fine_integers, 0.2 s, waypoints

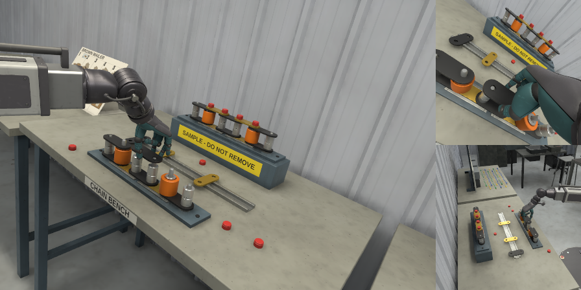R 669 -71 952, 0 9 -100, 100 8 0, 15, tips 13 22 124, 20 75 124, 5 29 74, -13 74 120, -28 85 105. Base. Camera 178 -720 1311, 73 59 -35, 68 -71 21
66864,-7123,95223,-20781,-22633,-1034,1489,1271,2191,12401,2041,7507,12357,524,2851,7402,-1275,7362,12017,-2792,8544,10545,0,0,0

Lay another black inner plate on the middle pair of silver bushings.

66873,-7152,94562,-20787,-22632,-1027,0,1064,5250,11387,2033,6127,12214,523,2828,7439,-1100,5465,11517,-2781,8564,10622,-3,14,-1
